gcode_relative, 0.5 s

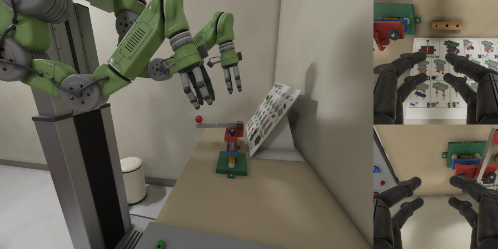R 443 -69 268, 34 4 -94, -3 100 3, 40, tips 18 -28 146, 18 28 146, -18 28 146, -18 -28 146. L 515 213 270, 21 1 -98, -1 100 1, 26, tips 18 21 147, 18 -21 147, -18 -21 146, -18 20 147. Base. Camera 543 -552 345, -30 91 -28, 95 29 -6

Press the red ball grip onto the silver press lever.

M2
